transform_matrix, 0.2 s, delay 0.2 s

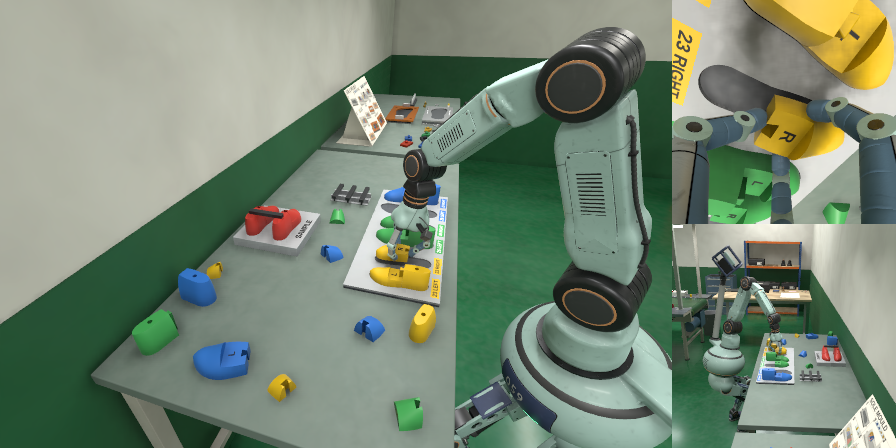R 171 -357 45, 10 -7 -99, 81 -57 12, 44, tips 0 -25 144, 30 13 146, -30 14 146. Base. Camera 560 292 598, -25 -81 -54, -95 31 -1
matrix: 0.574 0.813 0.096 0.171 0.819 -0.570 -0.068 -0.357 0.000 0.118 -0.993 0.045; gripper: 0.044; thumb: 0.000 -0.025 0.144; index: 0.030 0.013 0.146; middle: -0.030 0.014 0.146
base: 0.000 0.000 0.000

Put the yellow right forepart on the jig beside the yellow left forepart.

matrix: 0.574 0.813 0.097 0.172 0.819 -0.570 -0.068 -0.357 0.000 0.118 -0.993 0.040; gripper: 0.030; thumb: 0.000 -0.021 0.143; index: 0.012 0.010 0.141; middle: -0.013 0.010 0.141
